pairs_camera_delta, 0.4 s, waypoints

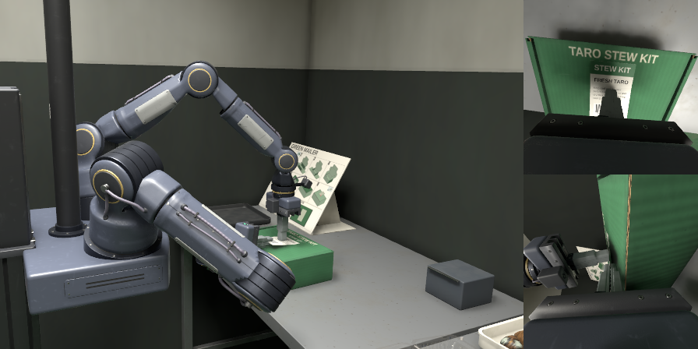R 16 186 1389, 64 1 77, -16 98 12, 0. L 58 176 1414, -2 98 21, 52 18 -83, 0. Base. Camera 559, 2 -98 -20

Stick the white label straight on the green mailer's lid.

R: position x=+3 y=-5 z=+0 rotation rx=+0.8 ry=+0.3 rz=-1.1 grip=+9 | L: position x=-2 y=+8 z=+1 rotation rx=+0.0 ry=-0.1 rz=+0.4 grip=+1 | base forward=+0 left=+0 turn_left=+0.0
